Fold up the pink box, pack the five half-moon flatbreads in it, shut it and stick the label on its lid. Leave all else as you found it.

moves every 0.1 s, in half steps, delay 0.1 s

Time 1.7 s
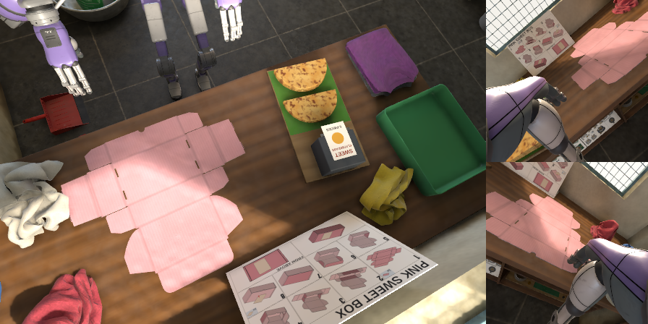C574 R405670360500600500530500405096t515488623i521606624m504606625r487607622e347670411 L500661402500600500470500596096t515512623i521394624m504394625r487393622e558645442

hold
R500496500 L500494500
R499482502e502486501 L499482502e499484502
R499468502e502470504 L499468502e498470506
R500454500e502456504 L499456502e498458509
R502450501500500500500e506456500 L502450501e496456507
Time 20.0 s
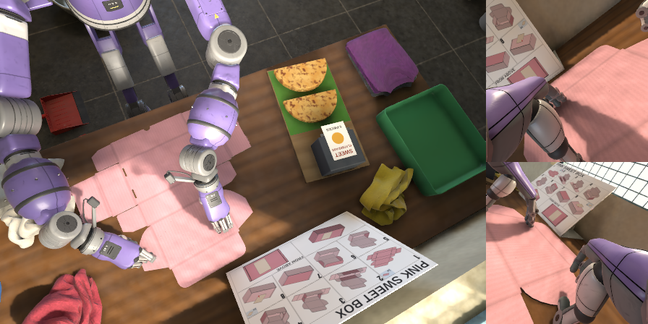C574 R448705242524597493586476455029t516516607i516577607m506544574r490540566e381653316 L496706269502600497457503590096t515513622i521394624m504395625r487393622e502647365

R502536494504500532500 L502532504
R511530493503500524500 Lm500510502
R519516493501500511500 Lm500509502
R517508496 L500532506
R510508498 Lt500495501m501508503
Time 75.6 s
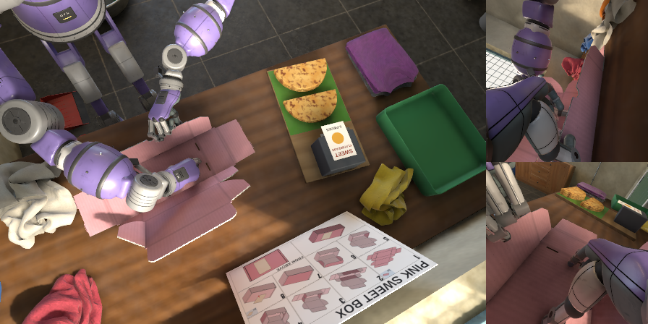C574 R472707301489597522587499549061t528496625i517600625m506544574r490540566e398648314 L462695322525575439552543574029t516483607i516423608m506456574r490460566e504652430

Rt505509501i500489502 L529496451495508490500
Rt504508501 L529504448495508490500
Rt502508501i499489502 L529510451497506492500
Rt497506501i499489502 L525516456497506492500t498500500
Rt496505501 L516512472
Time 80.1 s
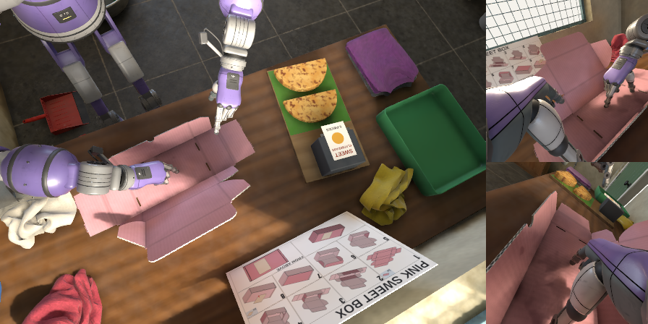C574 R453707295501600499594500533074t515486622i516606623m506544574r490540566e359650298 L495676335469592478484518597071t515512623i515395624m506456574r490460566e506629443

Ri501493502
Rt502507503i501491503
Rt502508503i501490503
Rt502509503i501488503
Rt502510503i501487503
Rt501510503
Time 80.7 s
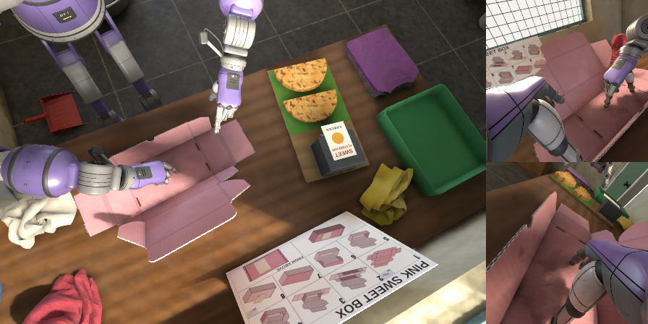C574 R453707295502600499594498533074t515485622i515604624m506544574r490540566e359650298 L495676335469592478484518597071t515512623i515395624m506456574r490460566e506629443

Rt501511503
hold
Rt502512504
Rt502513504
hold
Rt502514504
hold
Rt502514504
Rt502515504
hold
L507506492503498505500
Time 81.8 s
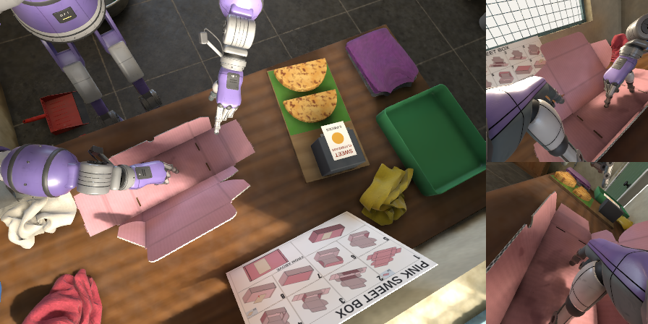C574 R453707295502600499594499533073t515486622i515604624m506544574r490540566e359650298 L495676335469592478484518597071t515512623i515395624m506456574r490460566e506629443

Rt502515504 L518518482507492516500
Rt502516504 L529528472509486523500
L532530469511484528500
L530530471511484528500
Rt502516504 L530530471512484526500
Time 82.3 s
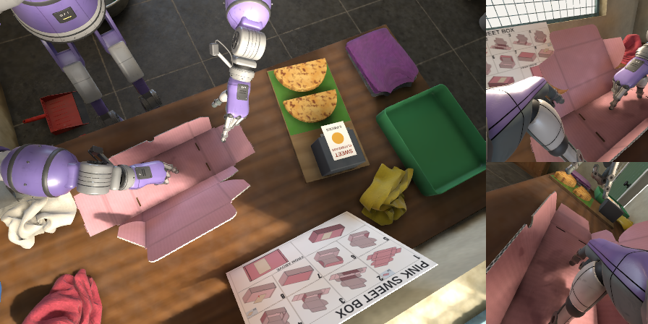C574 R453707295501600499594499533072t515486623i515604624m506544574r490540566e359650298 L500681330454587481472506596071t515512623i515395624m506456574r490460566e508632434

L533532471511482528500
Rt502517504 L533530471511482528500
L532530472511482528500
L530530471511484528500
L531536466512484526500
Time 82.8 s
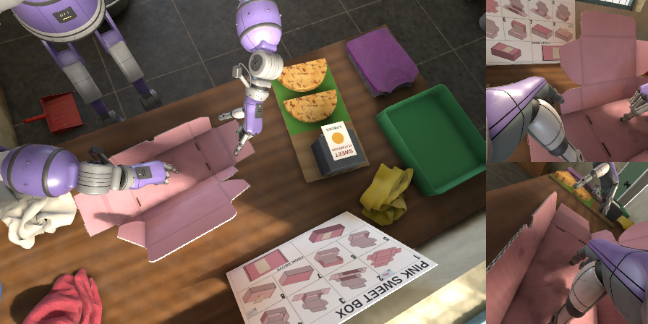C574 R453707295501600499594499533072t515487623i515604624m506544574r490540566e359650298 L508688322436574480458487590071t515512623i515395624m506456574r490460566e507638422

Rt502517504 L532546456512486523500
L514546446507488516500
Rt502518504 L476538442503494508500e486514446
Ri500487503 L450516457
L448486500
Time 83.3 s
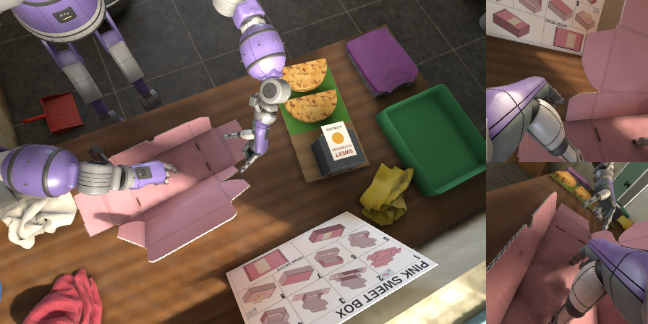C574 R453707295501600499594499533072t515487623i516604624m506544574r490540566e359650298 L508698310426564479453474584071t515512623i515395624m506456574r490460566e504643407

L456468536
L454466542
Rt502518504 L445470524
L440480496
L441492470i501500500e500482479
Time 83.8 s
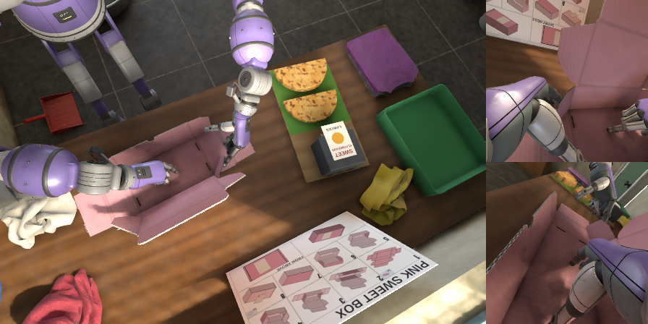C574 R453707295501600499594499533071t515488623i515604624m506544574r490540566e359650298 L494691316427565478452474584072t515512623i514394624m506456574r490460566e508636419

L449504451
Rt502517504 L464518440i502499500
Rt502516504i501487503 L485534437
L504528456
Rt502515504 L514496502
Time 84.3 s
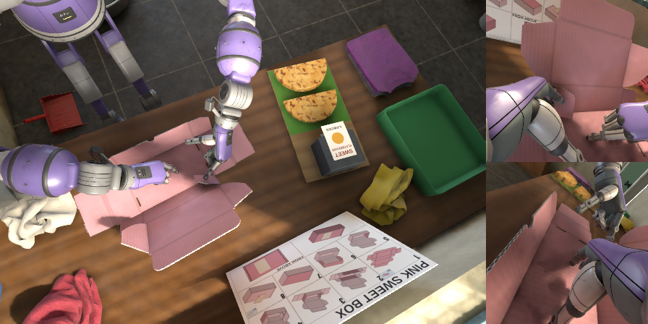C574 R453707295501600499594499533071t515488623i515604624m506544574r490540566e359650298 L484694303427565479453474584071t515512623i516395624m506456574r490460566e505638405

Rt502515504i501488503 L526468541
Rt502515504 L538462554i500498499
L548468552i499500500e510482553
L559474545e506486545
L554482544495500496500
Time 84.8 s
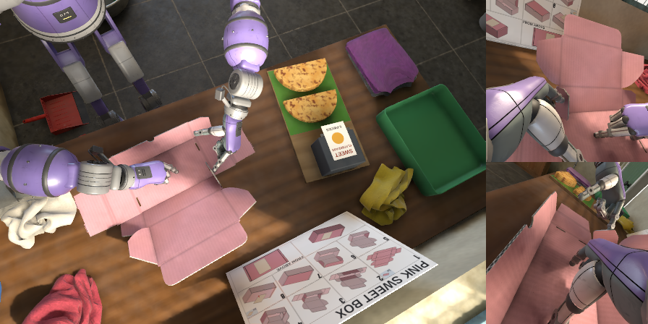C574 R453707295501600499594499533070t515488623i515603624m506544574r490540566e359650298 L493686314427565478452475584071t515512623i516395624m506456574r490460566e508634418

Ri501488503 L524492542486500485500
L499498541480500477500
L487500539478498473500
L487498536477498472500
L487498536474500472500
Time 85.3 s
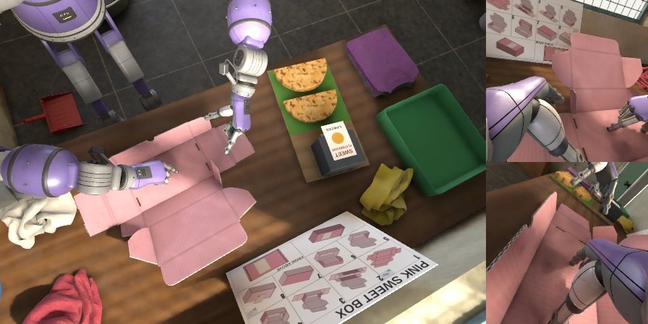C574 R453707295501600499594499533070t515488623i515603624m506544574r490540566e359650298 L497684325440573467449497586072t515512623i515394624m506456574r490460566e507632436

L488498535477500475500
L488498532480500477500
L488498529480500480500
Rt502514503 L488504524483500483500
L489506519485500484500
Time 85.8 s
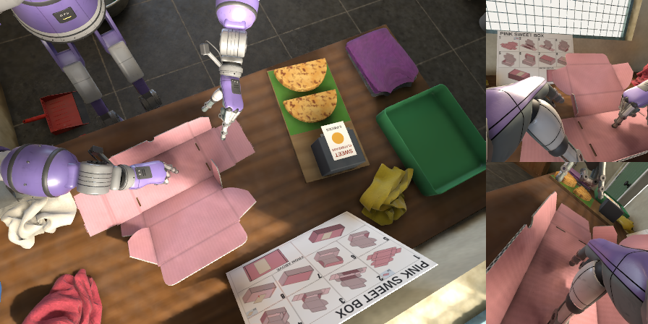C574 R453707295501600499594499533070t515488623i515603624m506544574r490540566e359650298 L494683334457576451451527583072t515512623i515394624m506456574r490460566e504633450

L491508516488500487500
L491510513488500487500
L495536490491500489500
L499568465495500493500
L509548447
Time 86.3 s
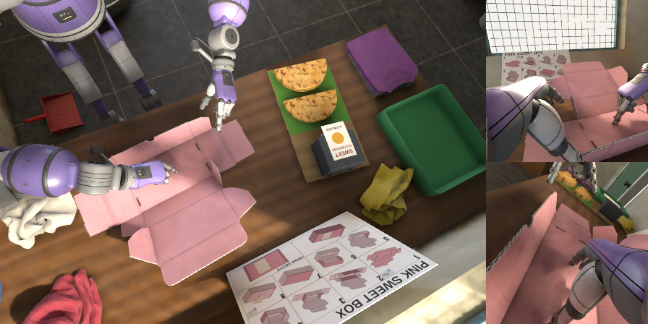C574 R453707295501600499594499533071t515488623i515603624m506544574r490540566e359650298 L492689335466575443455541580072t515512623i515394624m506456574r490460566e501645451

L518508436
L516480432
Rt502514504 L505478430
L481482436
L458488451e501518456
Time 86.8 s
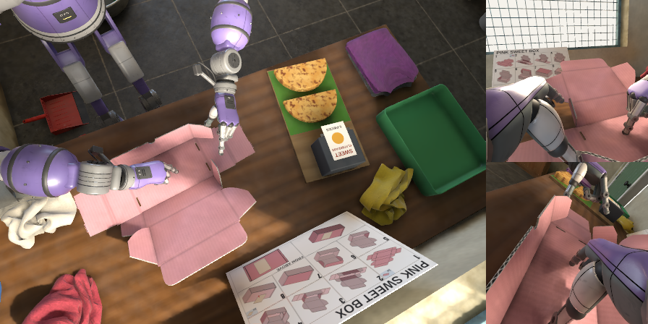C574 R453707295501600499594499533071t515488623i515603624m506544574r490540566e359650298 L494689318467575442456542579074t514514622i515394624m506456574r490460566e505647435

R496526502 L441498470t502497501e494530474
L430508487e488540487
L434520509e485540505
L445526527e485534524
L489508519t502500500e496506517
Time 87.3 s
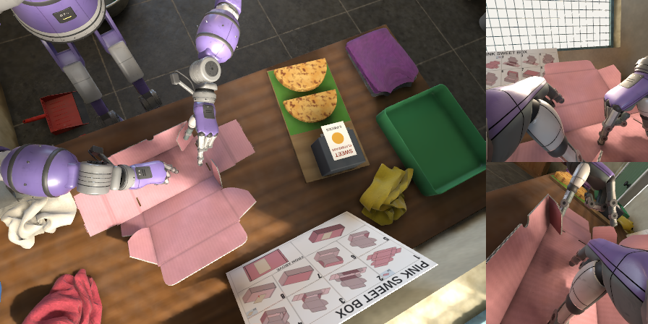C574 R453707295502600499594499533070t515488623i515603624m506544574r490540566e359650298 L477691315467575442456541579070t514510623i515394624m506456574r490460566e502656434

L537482497t502501500e510474503
L563466494t501502499e516454503
L572466509e515444516
L571468524t499501500e512442529
Rt502513503 L566470533e508442533
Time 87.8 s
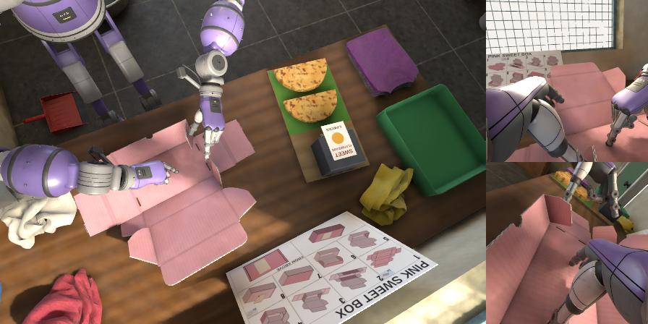C574 R453707295501600499594499533070t515488623i515603624m506544574r490540566e359650298 L489685317467575442456542579071t516512623i515394624m506456574r490460566e505645438

L546482523
hold
Rt502513503 L503502500500500500500
hold
hold
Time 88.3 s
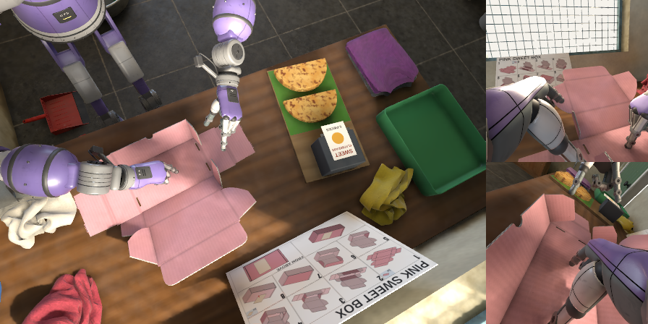C574 R453707295501600499594499533070t515488623i515603624m506544574r490540566e359650298 L496681322467574442455542579072t515512623i515394624m506456574r490460566e506640441

hold
hold
hold
L500504497
hold
L501502498
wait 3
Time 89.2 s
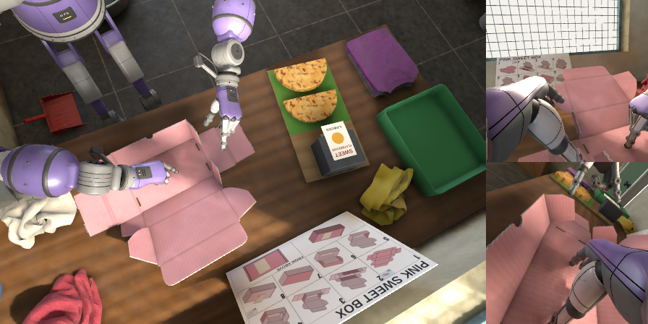C574 R453707295502600499594499533071t515487623i515603624m506544574r490540566e359650298 L496681322467574442455542579071t515512623i515394624m506456574r490460566e506640441

hold
hold
hold
Rt501513503
Rt501512503
Rt501511503
Rt501510503
Rt501509502
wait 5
Rt501509502
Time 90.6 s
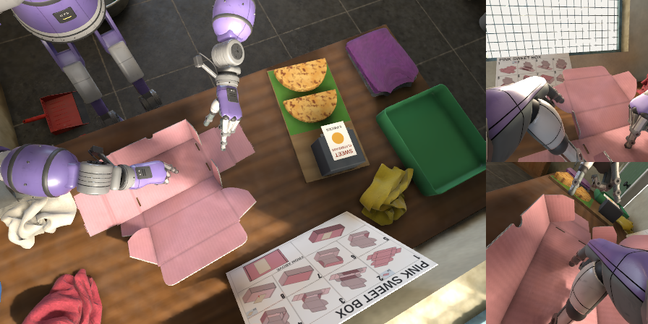C574 R453707295502600499594499533071t515487622i515602625m506544574r490540566e359651298 L496681322467574442455542579071t515512623i515394624m506456574r490460566e506640441

hold
Rt501508502
hold
R492526503 B502502498
R489526504502498504500t501507502 B503505497
R488526505 B504507495
R485526508500496503500t501506501 B505509494
R484526510 B507510492
R482526508502496504500 B508511492
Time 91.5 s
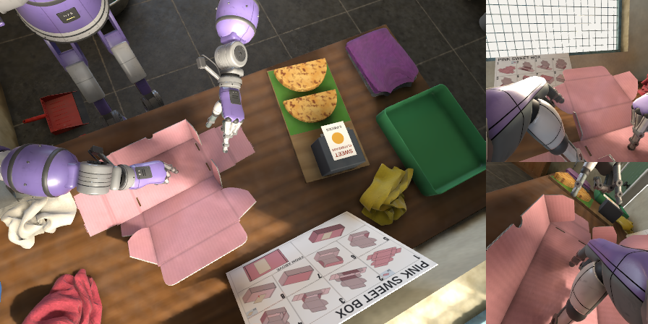C574 R453707296502600499594498533071t515487622i515602625m506544574r490540566e359651298 L498681320466574443457542580071t515512623i515394624m506456574r490460566e511640439

R481526510502496504500t501505501 B508512491
R482526511500496503500 B508512491
R482526511500496503500 B508512491
R482526508502496504500 B507511492
R482526508502496504500 B507511492
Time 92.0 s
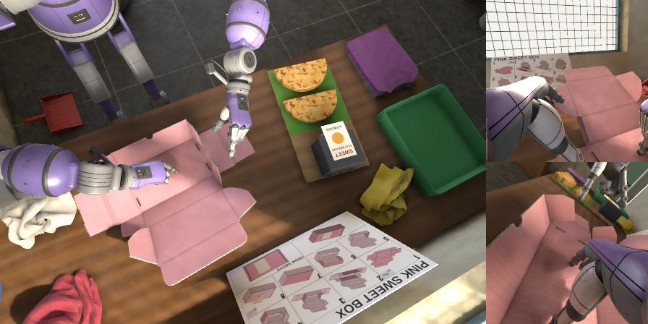C574 R453707295502600499594498533071t515487622i515602625m506544574r490540566e359651299 L503681316464574444460542581071t515512623i515394624m506456574r490460566e519640434

R485526508 B506510493
R488526508500498503500 B505508494
R489526507 B503505496
B502503498
R495526503502498504500
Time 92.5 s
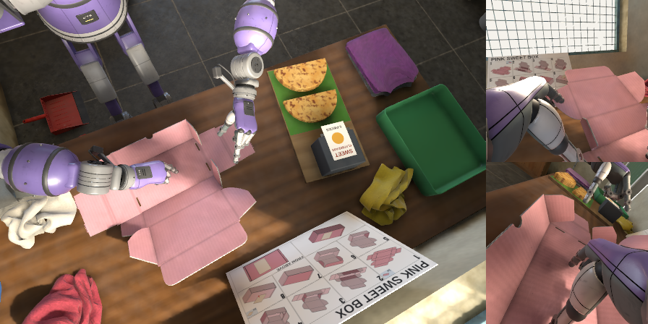C574 R453707296502600499594498533071t515487622i515601625m506544574r490540566e359651300 L506681313463574445461542582071t515512623i515394624m506456574r490460566e524640432

R496526502
hold
hold
R501502498500500500500
hold
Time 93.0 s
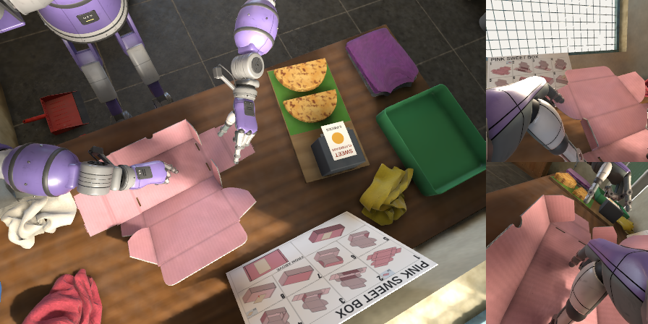C574 R453706296502600500594498534067t515489623i515599626m506544574r490540566e359651299 L506682313463574445461542582071t515512623i515394624m506456574r490460566e524640432

hold
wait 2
Ri500497501
Rt500501500
Ri499498500
Ri499499500
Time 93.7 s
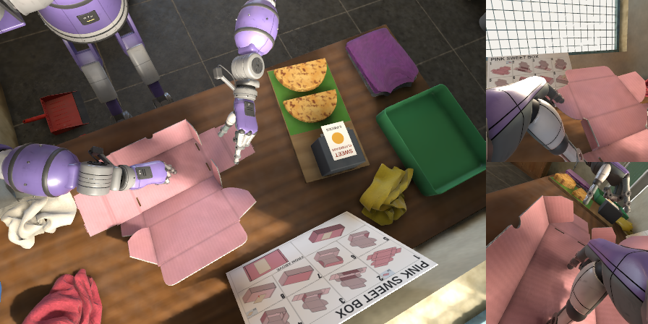C574 R454706295502600500594498533063t515491623i516595627m506544574r490540566e359651300 L506681313463574445461542582071t515512623i515394624m506456574r490460566e524640432

Ri499500499
Ri499501499
hold
Rt501501500
L499502502501504498500t500499501i500502501
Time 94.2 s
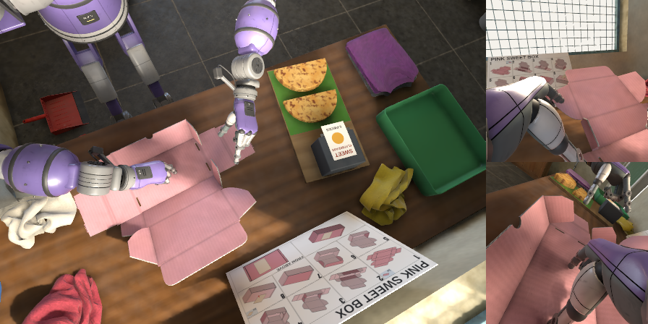C574 R454706295502600500594498534064t515491623i515597625m506544574r490540566e359651299 L506681313463574445461542582071t515512623i515394624m506456574r490460566e524640432

L502504504507510495500t500491503i500509503m500500499r500500499
Rt501502501i500499501 L500504506508514494500t500498501i500502501m499500500r500501500
Rt501502500i500498501 L502504507507516495500t500491502i500508502m500500499r500500499
R500508500 L505504507508516494500t499500500i499500500m500500501r500500501
R500510500t501501500 L511504509508514491500t500493502i500507502m501500499r500500499
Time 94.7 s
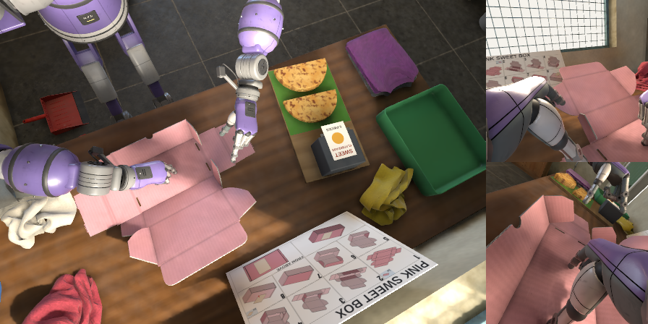C574 R454706295502600500594498534064t515491623i515596626m506544574r490540566e359651299 L506682315460579453472539588061t515506625i515403626m506456574r490460565e526625426

L514504512508514491500t500502500i500496499m500500501r500500501
R498512499t502502501i500499500 L514504512509516492500t500493501i500506501m500500498r500500499e495446472
R498514499 L511506512513522490500t500504499i500495499m500500501r500500501e495464478
R497514500500500503500t502502500 L508510515516526487500t500500499i500500499e497480482
R497516500t502501500i499500500 L510510516517528486500i500499499e497484482
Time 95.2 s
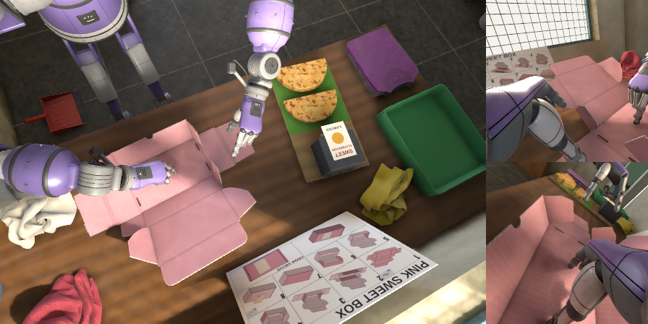C574 R454706295502600500594498534064t516491623i516596626m506544574r490540566e359651300 L509683319461586466492533594058t515503626i515403626m506456574r490460566e525613420

L508510518517528486500t500497499i500502499e495480478
R499518502t502500500i500499500 L510510516517528486500i500504498e495482475
R497520500500502503500t503500500 L511510515515530486500t500495500e495486475
L514514515513530485500t500496500e497494476
R497522500 L515520516510530482500t500495498i500504491e500506479
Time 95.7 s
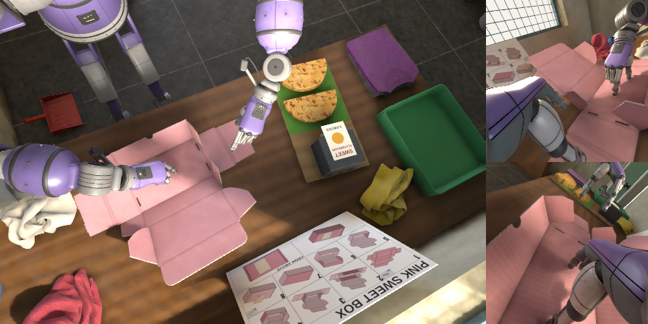C574 R454706295502600500594498533064t516491623i516597626m506544574r490540566e359651300 L512686325467594489521518596051t515499625i515411626m506456574r490460566e524610414

R497524500 L518528513506530481500t500496496e502518489
L519534508498528480500t500495493i500504492e504526493
R496526502i499499500 L522544505493526481500t500496493i500504492e507540495
R496528502e500510503 L521556503489526480500t500496492i500505492e507554504
R496530502500500506500e503508503 L518572500490520478500t500494491i501504493e506558500
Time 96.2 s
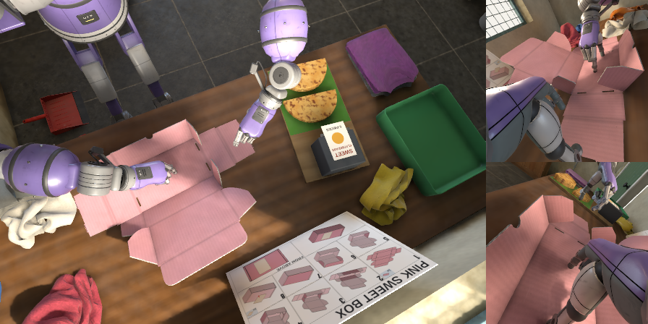C574 R454706295502600500594498533064t516491623i516596626m506544574r490540566e359651300 L517696328483599496549512587039t515491617i515418614m506456574r490460566e525619412

Ri499498501 L510586498495516475500t500494492i500503496e502556489
R496532502 L504564495499510483500t500495494i500502498e499540492
L503524497500502494500t500497500i500504499m500500499r500500499
Ri500498500 Lt500500499i500500499m499500500r500500499
Ri500499500 L501500498t501499499m499500500r500499500
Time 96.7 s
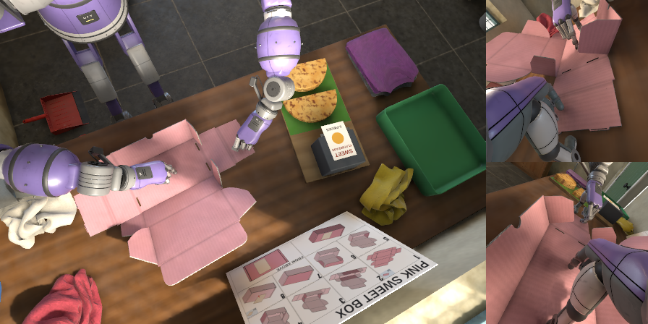C574 R454706295502600500594498534064t516491623i515596626m506544574r490540566e360651300 L520710328497600493558507581029t515484609i516424608m506456574r490460566e525628411

Li500499500m500500501r500500501
Ri501500500 Lm501500500
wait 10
L500504497
L494508495
L489514491
